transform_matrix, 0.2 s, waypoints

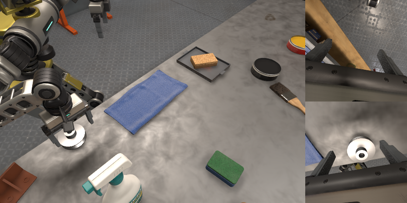R 311 -471 80, 0 0 -100, -71 -71 0, 107. L 342 4 159, 0 0 -100, 0 100 0, 110. Camera 562 -815 633, -1 64 -77, 100 0 -1
right matrix: 0.705 -0.709 0.004 0.311 -0.709 -0.705 -0.002 -0.471 0.004 -0.001 -1.000 0.080; gripper: 0.107
left matrix: -1.000 0.000 0.000 0.342 0.000 1.000 0.000 0.004 0.000 0.000 -1.000 0.159; gripper: 0.110

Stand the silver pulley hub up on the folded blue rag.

right matrix: 0.705 -0.709 0.002 0.280 -0.709 -0.705 0.000 -0.450 0.001 -0.002 -1.000 0.046
